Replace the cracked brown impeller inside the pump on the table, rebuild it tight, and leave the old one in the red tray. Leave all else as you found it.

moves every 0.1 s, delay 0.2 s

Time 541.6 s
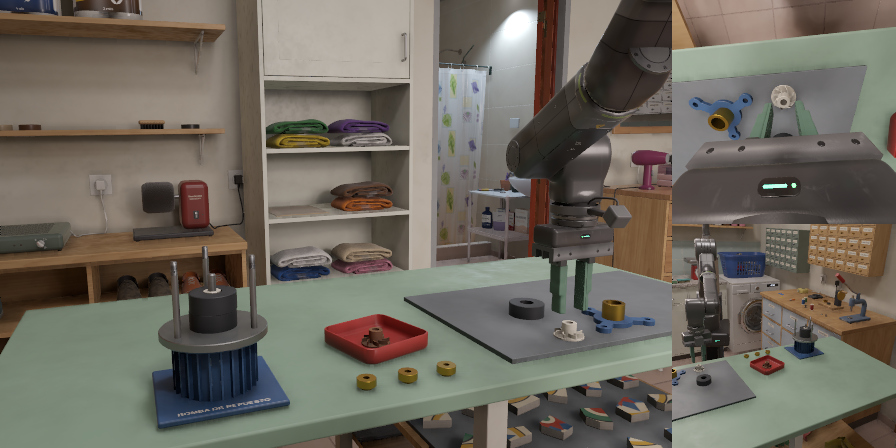C509 R588567456500600500406500466032e580460377

R500510499501501500503
R500510499
R500509500500500501500
R501505500
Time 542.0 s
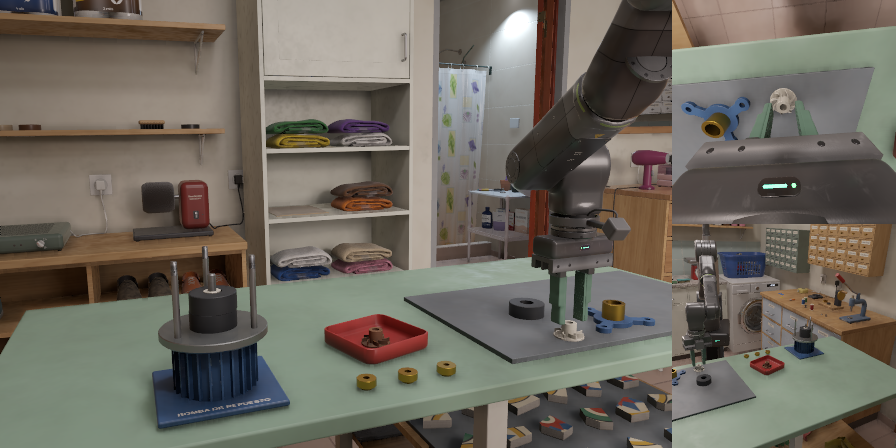C509 R588572456500600500406500466032e580462379

R501501499500500500496
hold
hold
hold
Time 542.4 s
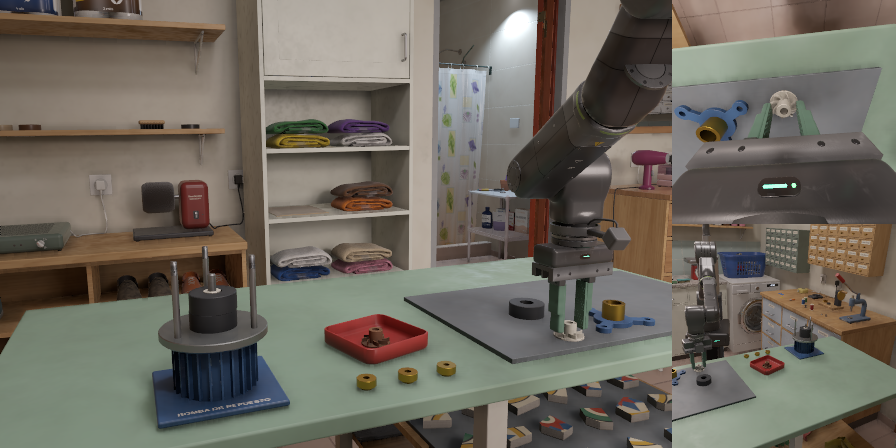C509 R588575456500600500406500466034e580463380

hold
R500500499500500500494
hold
R500499499500500500494
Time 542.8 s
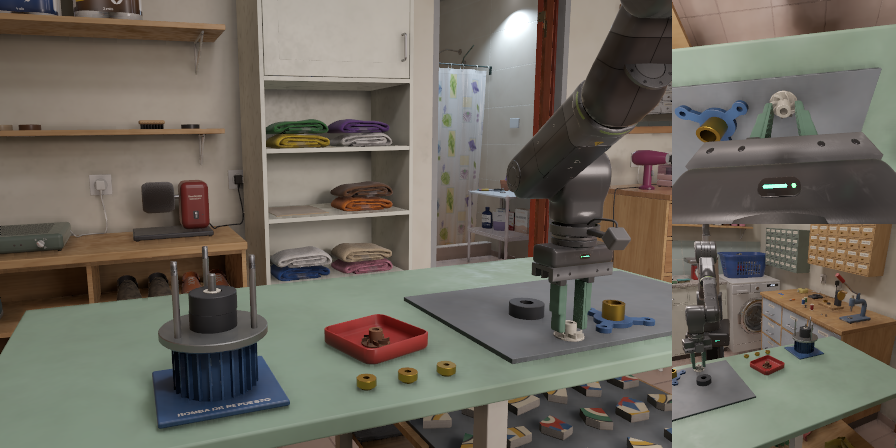C509 R588575456500600500406500466025e580463380

hold
R500499499500500500494
hold
R500499499500500500494
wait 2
